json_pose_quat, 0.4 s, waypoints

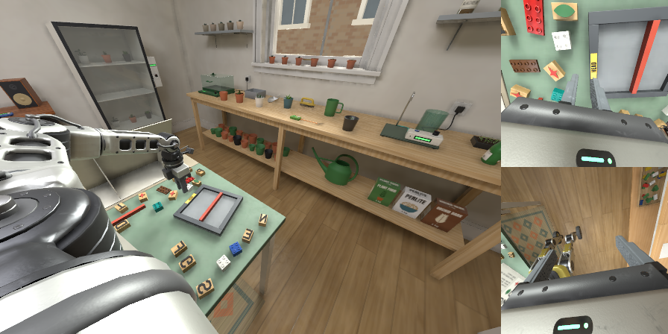R 316 -345 1239, 0 0 -100, 0 -100 0, 110. L 316 593 900, 0 0 -100, 1 -100 0, 24. Base. Head 40 36. Camera 111 56 1374, 62 52 -59, 64 -77 0
{"right": {"position": [0.316, -0.345, 1.239], "rotation": [0.000, 1.000, -0.001, -0.002], "gripper": 0.110}, "left": {"position": [0.316, 0.593, 0.900], "rotation": [0.001, 1.000, 0.007, -0.002], "gripper": 0.024}, "base": [0.000, 0.000, 0.000], "head": [0.697, 0.629]}

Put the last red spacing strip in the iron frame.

{"right": {"position": [0.312, -0.345, 1.241], "rotation": [0.000, 1.000, -0.001, 0.000]}, "left": {"position": [0.313, 0.594, 0.901], "rotation": [0.000, 1.000, 0.009, 0.000]}, "base": [-0.079, 0.000, 0.000]}
